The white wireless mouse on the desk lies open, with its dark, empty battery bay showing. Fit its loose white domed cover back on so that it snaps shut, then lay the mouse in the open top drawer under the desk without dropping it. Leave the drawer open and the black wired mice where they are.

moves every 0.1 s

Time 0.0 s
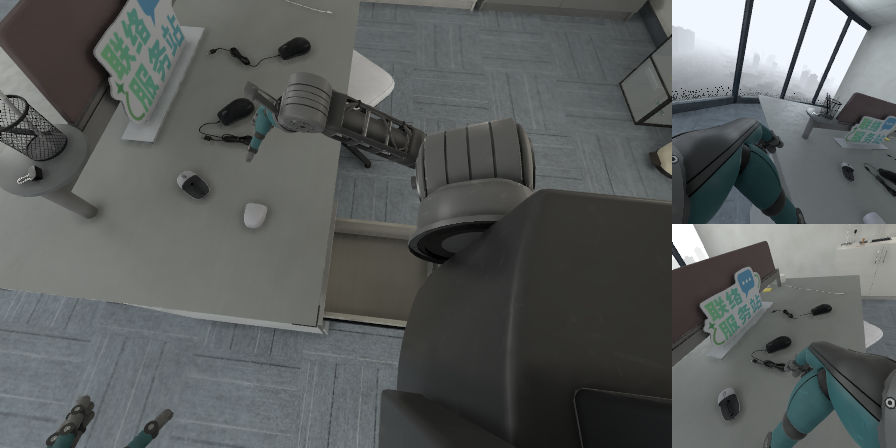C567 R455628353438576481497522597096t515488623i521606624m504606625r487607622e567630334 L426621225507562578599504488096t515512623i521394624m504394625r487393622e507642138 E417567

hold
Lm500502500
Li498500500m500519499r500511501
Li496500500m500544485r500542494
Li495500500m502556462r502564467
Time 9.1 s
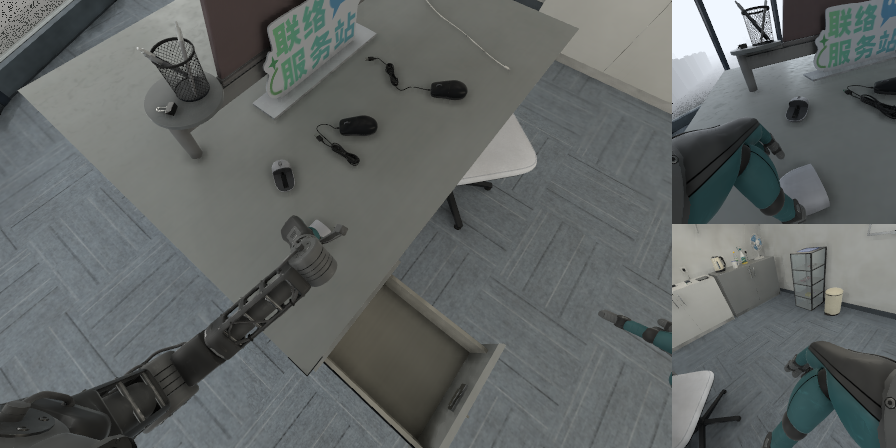C567 R628628257492576565597522486096t515488623i521606624m504606625r487607622e591630150 L484681319524593529577500436045t515494626i515413627m506456573r490460565e422649229 E516567

L507520509t500500499i500499499m500500501r500500501e498497518
L504516509t501489499i501511499m500500498r500500498e498498515
L504512506t500513498i500486498m500500502r500500502e502499507
L504508503r500500501
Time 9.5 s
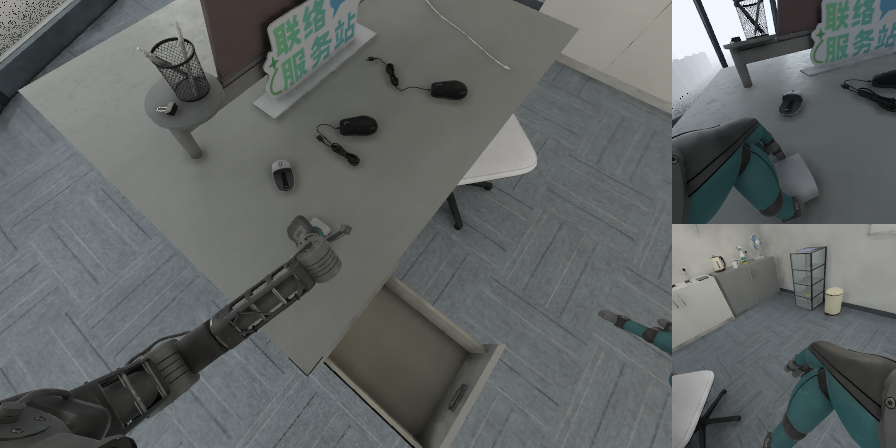C567 R628628257492576565597522486096t515488623i521606624m504606625r487607622e591630150 L486687322524593529577500436036t516488625i516418626m506456572r490460564e422648235 E516567

Lt499514499i499486499
L501501501t500506499i500496499
Lt500502500
L500500500
hold
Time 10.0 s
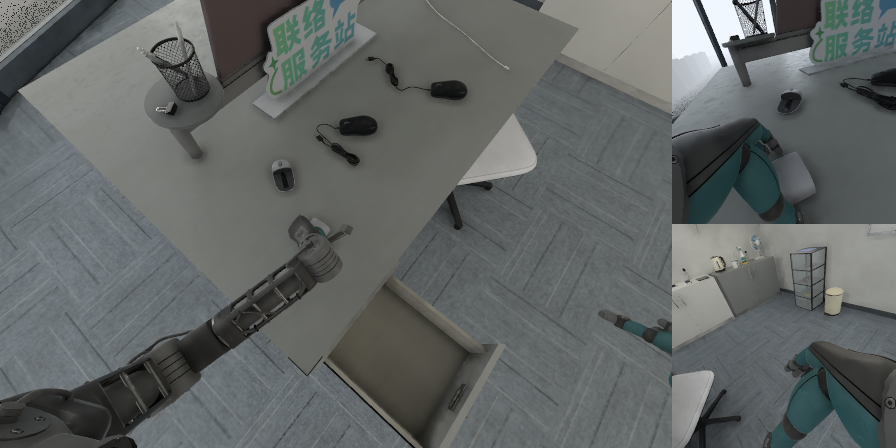C567 R628628257492576565597522486096t515488623i521606624m504606625r487607622e591630150 L487688322524593529577500436056t515502624i515405625m506456574r490460566e423648235 E516567

Lt500487500i500513500
Li500514500
Lt500488500i500514500
Lt500489500i500511500
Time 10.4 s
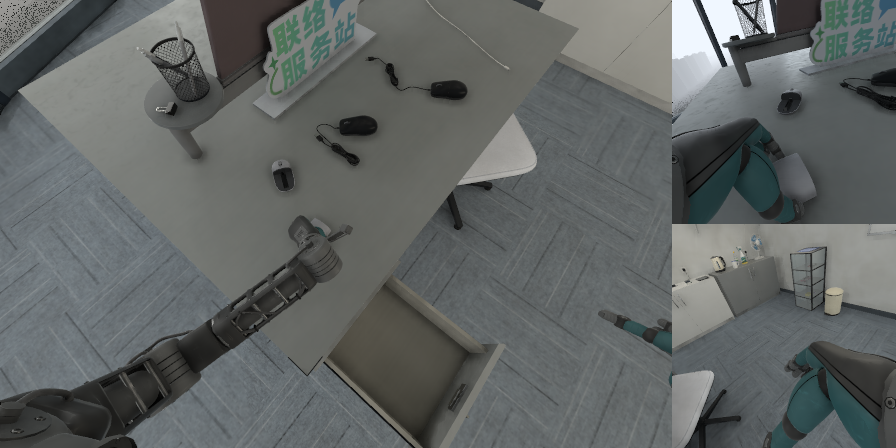C567 R628628257492576565597522486096t515488623i521606624m504606625r487607622e591630150 L487688322524593529577500436037t515490624i515419625m506456574r490460566e423648235 E516567

Lt499500500i500501500
Lt500493500i500508500m500500498r500500499
Lt501485498i501515498m500500497r500500497
Lt502479497i502520497m500500497
Lm500500497r500500497
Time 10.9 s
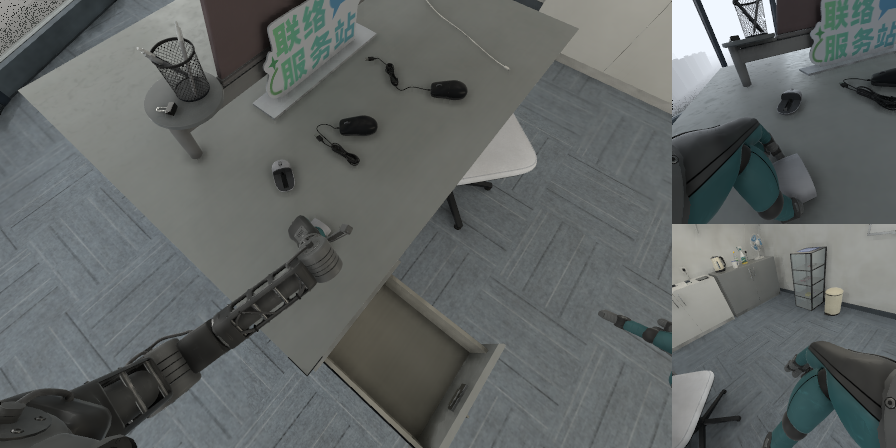C567 R628628257492576565597522486096t515488623i521606624m504606625r487607622e591630150 L487688322524593529577500436035t515488624i515420625m506456572r490460563e423648235 E516567

Lt501478497i502521496m500500497r500500497
Lm500500497
Lm500500497r500500497
Lm500500497r500500497
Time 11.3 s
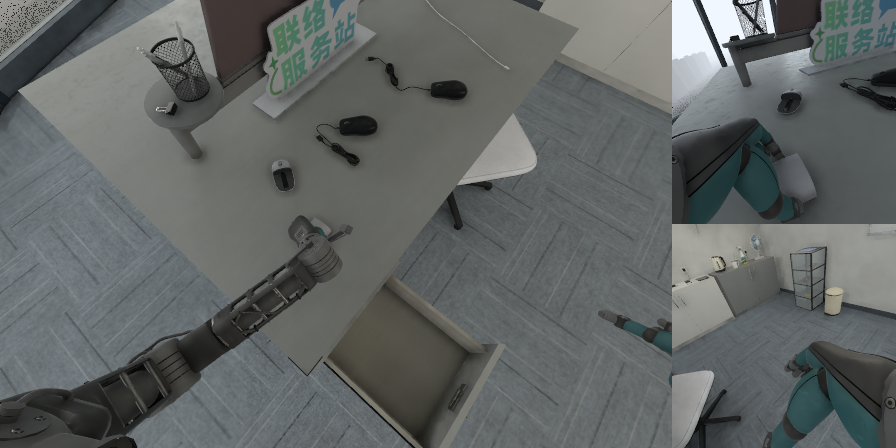C567 R628628257492576565597522486096t515488623i521606624m504606625r487607622e591630150 L487688322524593529577500436035t515488624i515421625m506456568r490460560e423648235 E516567

L500499500
L500493500500497500500m500500497r500499498
L500485500500494500500
L499475502500489500500e507498514
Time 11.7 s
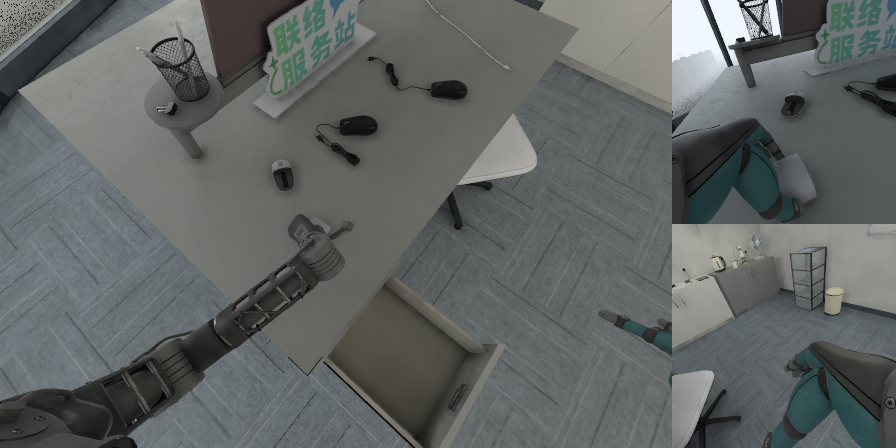C567 R628628257492576565597522486096t515488623i521606624m504606625r487607622e591630150 L487684322523593530580500440035t515488624i515421625m506456565r490459557e425648235 E516567

L496468507500486500500m500499498r499499499e509497521
L487468520500480500500e517496524
L480473531499475500500e526495525
L475482540499471500500r500499499e530491529
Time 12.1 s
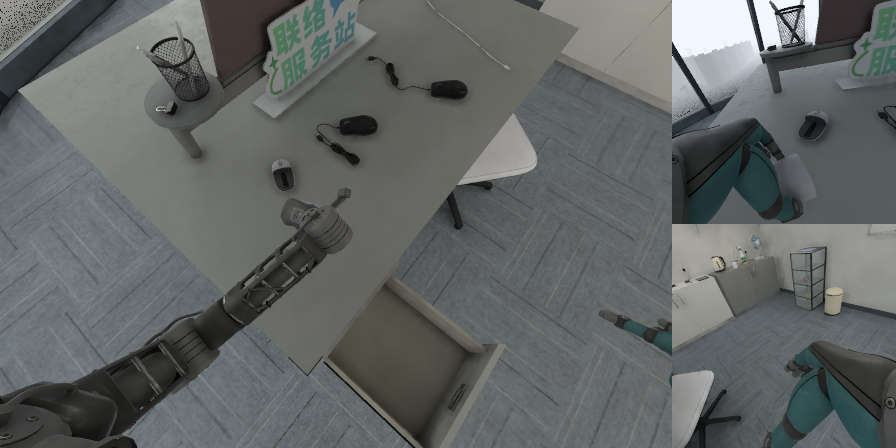C567 R628628257492576565597522486096t515488623i521606624m504606625r487607622e591630150 L481672331513593535594499466035t515488624i515421625m506455563r489458556e431646244 E516567

L472490545500469500500e531488533
L471498545500469501500e529484534
L472502542500471501500
L476503536500475500500
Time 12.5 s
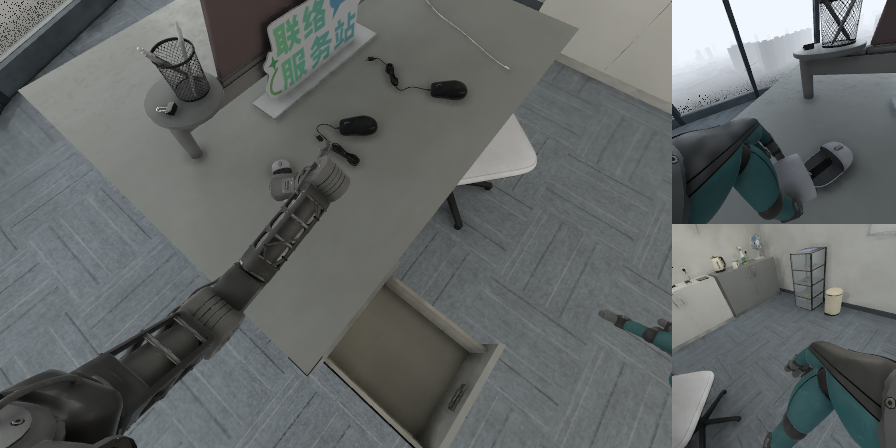C567 R628628257492576565597522486096t515488623i521606624m504606625r487607622e591630150 L469672349497593537600500508035t515488624i515421625m506455563r490457556e443640257 E516567

L481503530500480500500
L485503523500485500500
L489502516501490500500
L494501508501495500500
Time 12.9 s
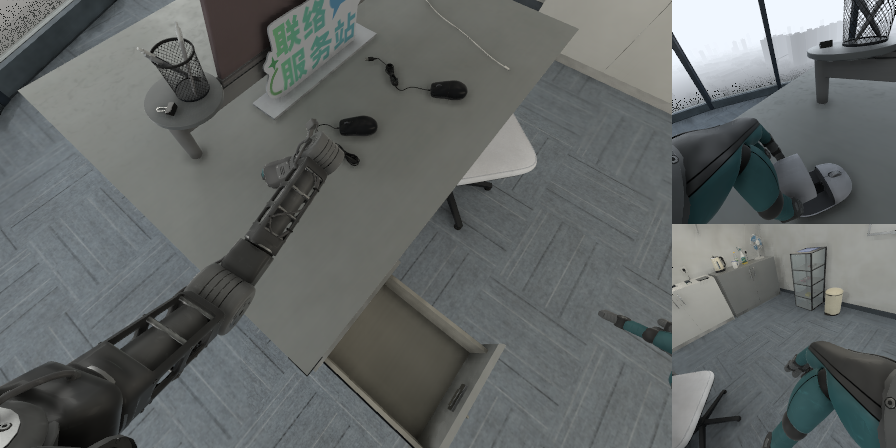C567 R628628257492576565597522486096t515488623i521606624m504606625r487607622e591630150 L463673357490593536596499527035t515488624i515421625m506455563r490457556e448634267 E516567

hold
L500500500
L500500500500500500500
hold
L499502502
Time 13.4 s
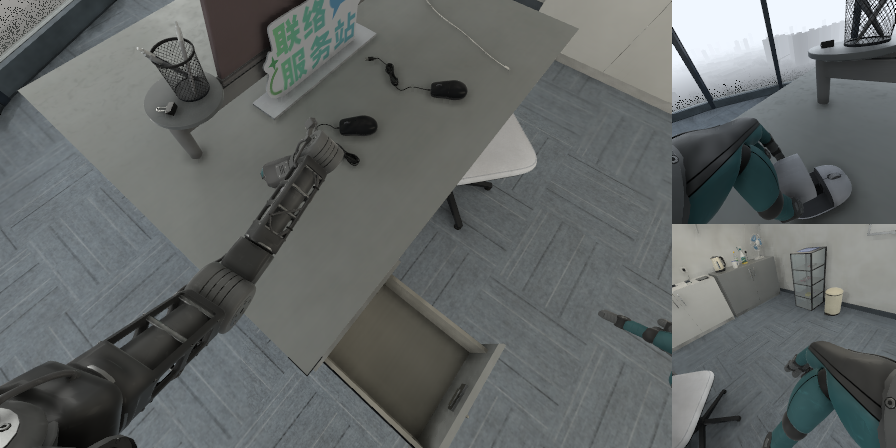C567 R628628257492576565597522486096t515488623i521606624m504606625r487607622e591630150 L462673357490593536596500528035t515488624i515421625m506455563r490457556e449633268 E516567

L499505505500501501500
L498508509500502501500
L498511511500503500500
L497513510500502500500
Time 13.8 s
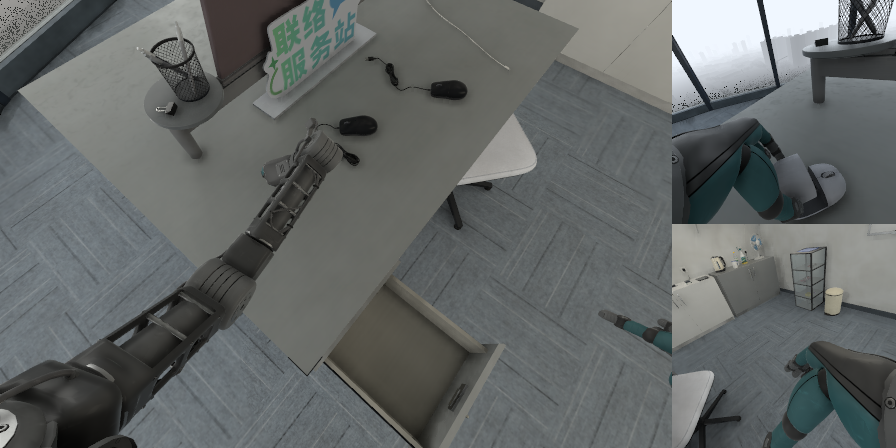C567 R628628257492576565597522486096t515488623i521606624m504606625r487607622e591630150 L462675360490593536597500526035t515488624i515421625m506455563r490457556e449632269 E516567

L498513508500502500500
L499511505
L500510502
L500509501
